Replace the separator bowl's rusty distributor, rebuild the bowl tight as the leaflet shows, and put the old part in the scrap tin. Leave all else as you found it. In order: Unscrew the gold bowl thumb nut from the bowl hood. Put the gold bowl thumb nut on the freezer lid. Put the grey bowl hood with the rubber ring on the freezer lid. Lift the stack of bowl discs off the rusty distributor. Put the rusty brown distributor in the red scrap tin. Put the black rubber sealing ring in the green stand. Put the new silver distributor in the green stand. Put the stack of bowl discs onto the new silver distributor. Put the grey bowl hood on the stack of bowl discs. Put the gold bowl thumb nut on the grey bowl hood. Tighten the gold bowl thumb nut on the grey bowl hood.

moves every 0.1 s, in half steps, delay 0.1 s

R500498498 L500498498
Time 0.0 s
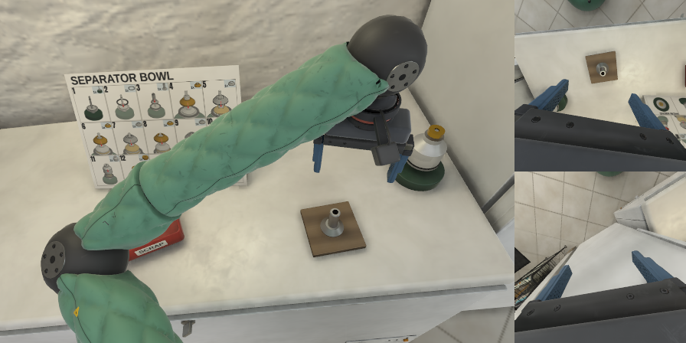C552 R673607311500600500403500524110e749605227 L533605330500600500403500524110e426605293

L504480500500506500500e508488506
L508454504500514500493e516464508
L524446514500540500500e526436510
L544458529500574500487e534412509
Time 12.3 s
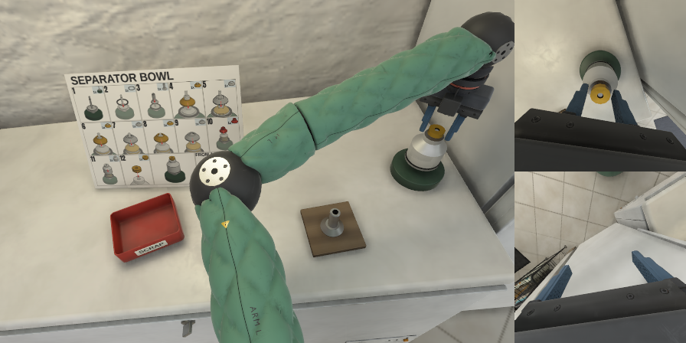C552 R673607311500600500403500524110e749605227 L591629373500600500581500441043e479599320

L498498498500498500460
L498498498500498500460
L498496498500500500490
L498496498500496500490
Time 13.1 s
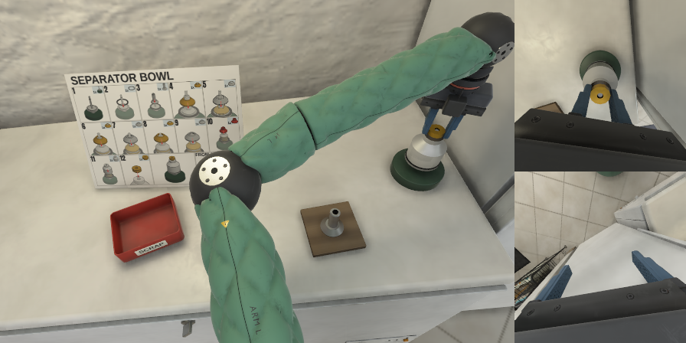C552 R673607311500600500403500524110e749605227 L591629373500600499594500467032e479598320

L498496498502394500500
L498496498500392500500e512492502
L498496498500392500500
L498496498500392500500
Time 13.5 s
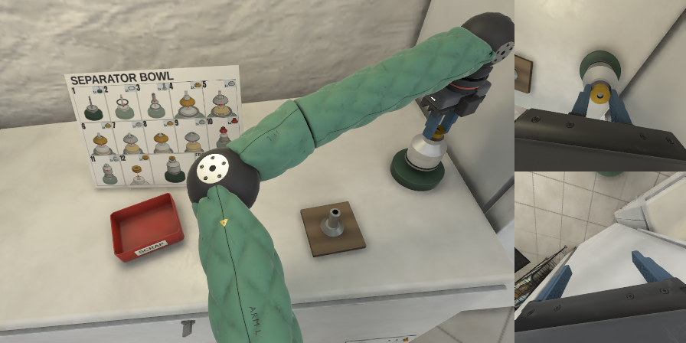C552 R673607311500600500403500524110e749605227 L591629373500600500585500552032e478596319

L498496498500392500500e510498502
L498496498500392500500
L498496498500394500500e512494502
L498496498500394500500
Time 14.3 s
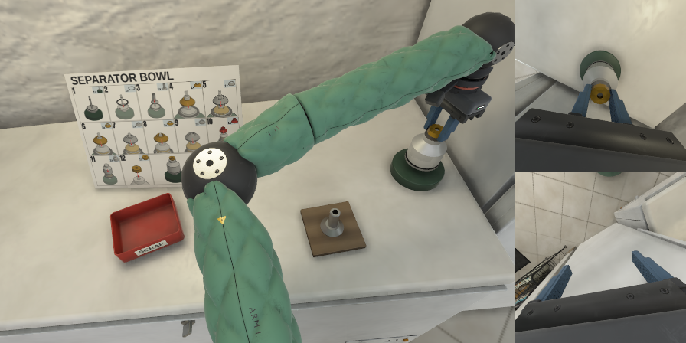C552 R673607311500600500403500524110e749605227 L591629372500600500455500589032e477592318

R498496498 L498496500500390500500
L498496500500392500500e514490502
L498496500500392500500
L498496500500392500500e514492502
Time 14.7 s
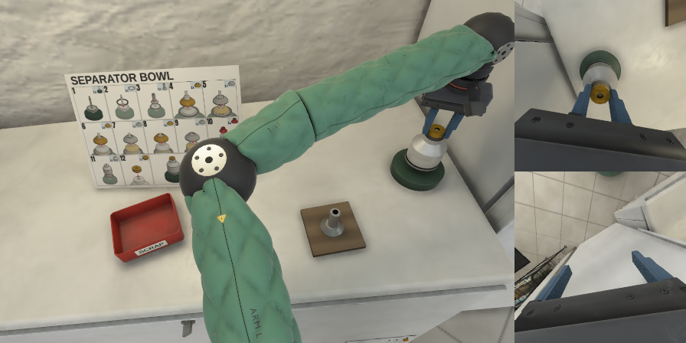C552 R673607311500600500403500524110e749605227 L591629372500600500404500529032e477589317

L498496500500392500500
L498496500500392500500e514492502
L498496500500390500500
L498496500500394500500e514486500
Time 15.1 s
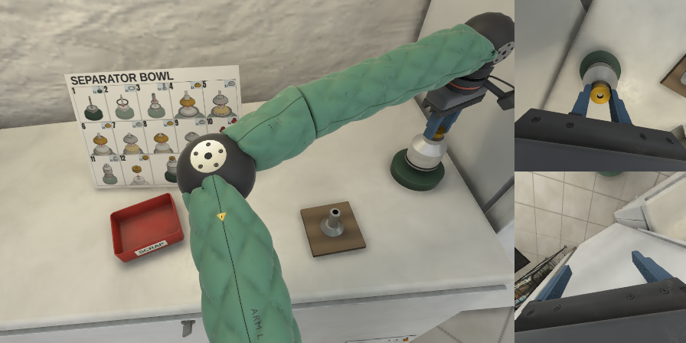C552 R673607311500600500403500524110e749605227 L591629372500600500412500452032e477586317

L498496500500394500500
L498496500500400500500
L498496500500416500500e514494502
L498496500500438500500
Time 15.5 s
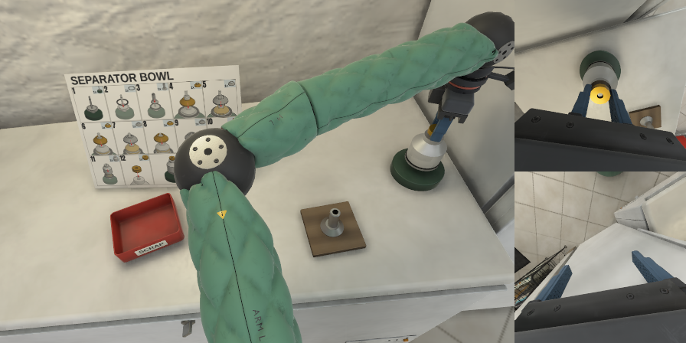C552 R673607311500600500403500524110e749605227 L591629372500600500475500403032e478582316

L498496500500466500500
hold
hold
L496496500500500500514
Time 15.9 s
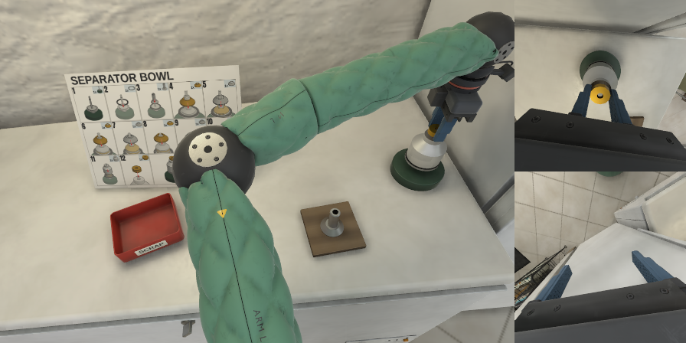C552 R673607311500600500403500524110e749605227 L591629372500600500490500400032e478581315

L496496500500500500511
hold
L498496498
L498498496500506500500
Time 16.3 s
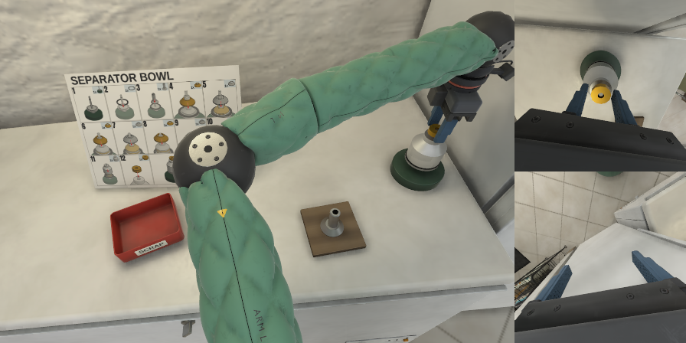C552 R673607311500600500403500524110e749605227 L591628373500600500491500400043e477581315

L498498498500530500500
L496498498500556500500e512516508
L498498498500582500500
L498496498500600500500e514524510
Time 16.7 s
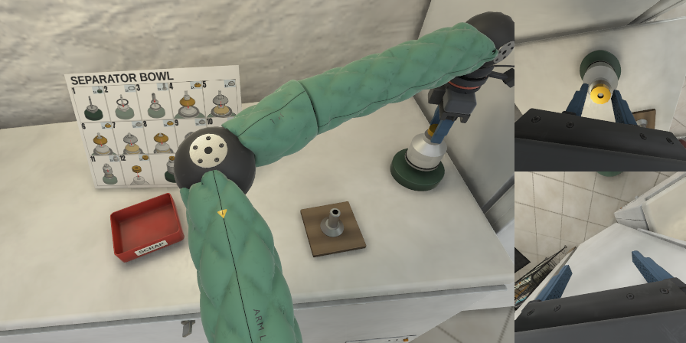C552 R673607311500600500403500524110e749605227 L591629373500600500463500407043e478582316

L498498498500604500500
L498496498500608500500e512522508
L498496498500608500500
L496496498500606500500e512520508
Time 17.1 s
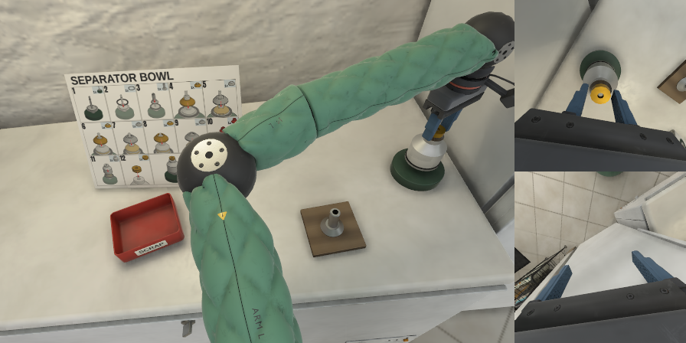C552 R673607311500600500403500524110e749605227 L591628373500600500408500460043e478585317

L496498498500608500500
L498498498500606500500e516522510
L498500498500608500500
L498496498500608500500e514520508
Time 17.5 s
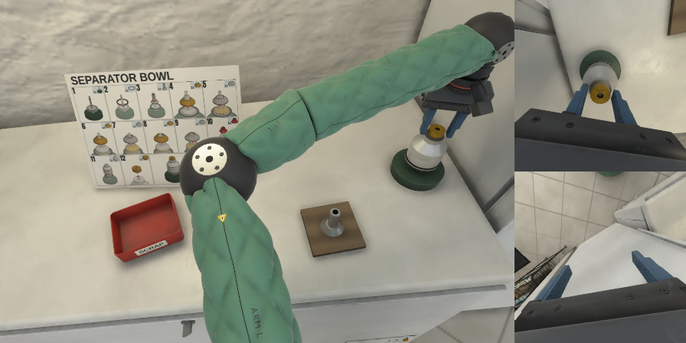C552 R673607311500600500403500524110e749605227 L591628372500600500411500546043e477590318

L496498500500606500500
L498496498500606500500e516516508
L498498498500606500500
L498496498500610500500
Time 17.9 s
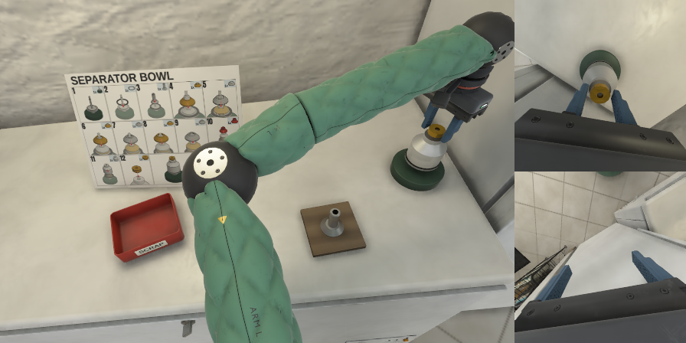C552 R673607311500600500403500524110e749605227 L591628373500600500461500592043e478591318

L496498498500608500500e516518508
L498498498500606500500
L498498498500608500500e514514506
L498498498500606500500
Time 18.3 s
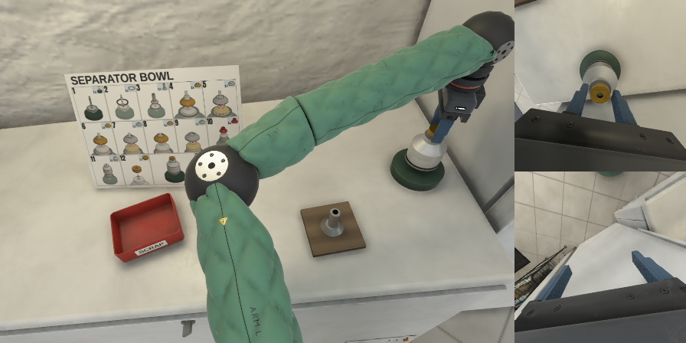C552 R673607311500600500403500524110e749605227 L591629372500600500538500593043e478594319

L498496498500608500500
L498498498500608500500e514516506
L498498498500608500500
L496496498500608500500e514514506
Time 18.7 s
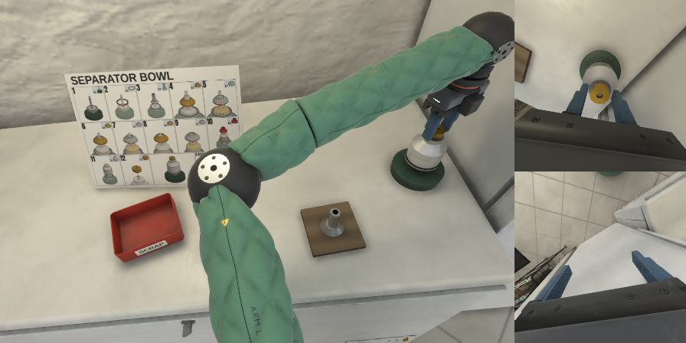C552 R673607311500600500403500524110e749605227 L591629373500600500592501538043e478596319

L498498498500608498500
L498496498500602498500e514514506
L496498498500588500500
L496496498500568500500
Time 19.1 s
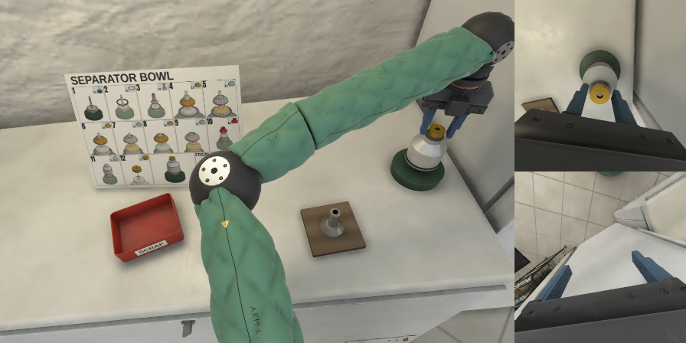C552 R673607311500600500403500524110e749605227 L591629373500600499593500463043e479598320

L498498498500540500500
hold
hold
L498496498500500500460
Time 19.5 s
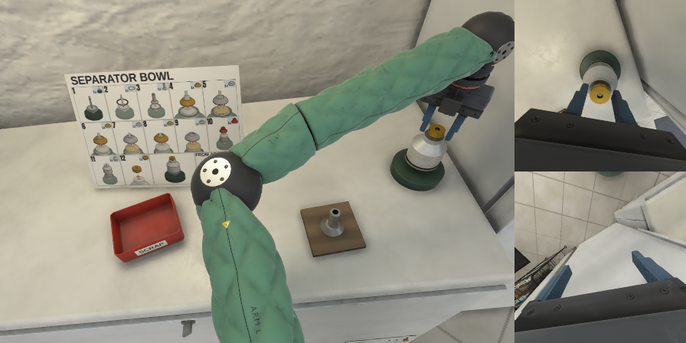C552 R673607311500600500403500524110e749605227 L591629372500600499581500442043e479599320

L498496498500500500460
L498496498500500498460
L496498500502500498465
L498498498500494500500
L498498498500470500500e510498502
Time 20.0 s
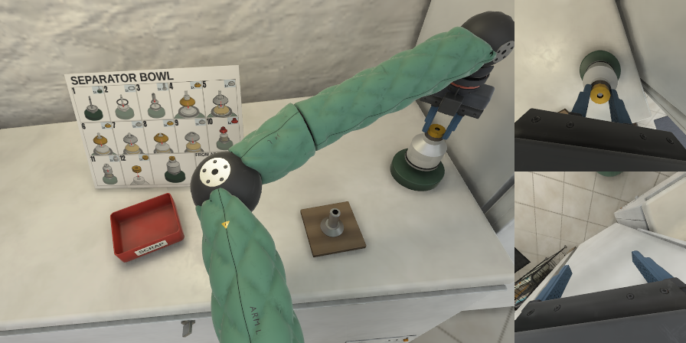C552 R673607311500600500403500524110e749605227 L591628373500600500581500441032e479599320

L498498498500444500500
L498498498500418500500
L498498498500400500500e510498502
L498498498500394500500
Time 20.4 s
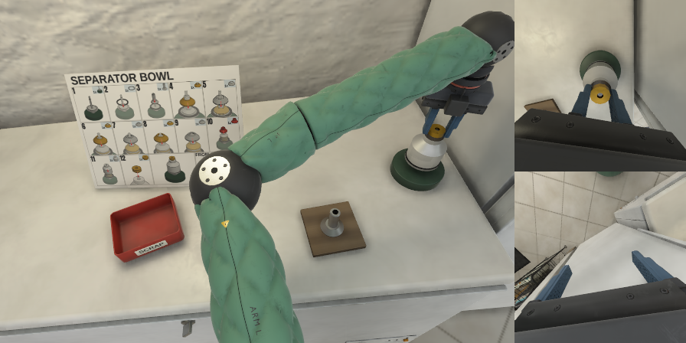C552 R673607311500600500403500524110e749605227 L591628373500600500597500476032e479598320

L498498498500394500500
L498498498500392500500e510496502
L498498498500394500500
L498498498500390500500
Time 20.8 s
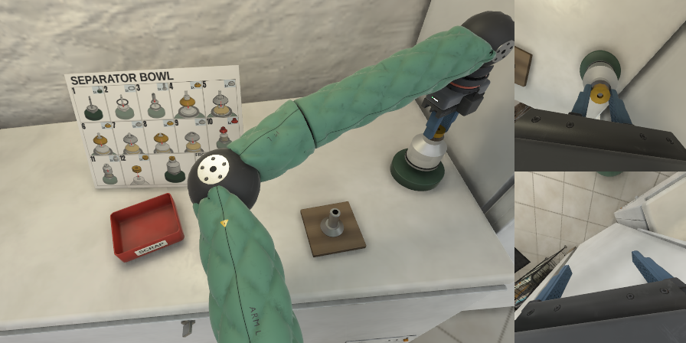C552 R673607311500600500403500524110e749605227 L591628373500600500580500560032e478595319

L498498498500392500500e512494502
L498496498500390500500
L498496498500390500500
L498496498500392500500e512492502
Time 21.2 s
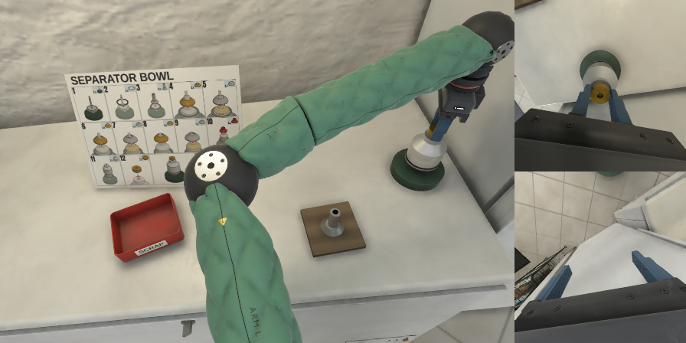C552 R673607311500600500403500524110e749605227 L591628372500600500522500598032e478594319

L498496498500392500500
L498496500500394500500
L498496500500392500500e512494502
L498496500500394500500
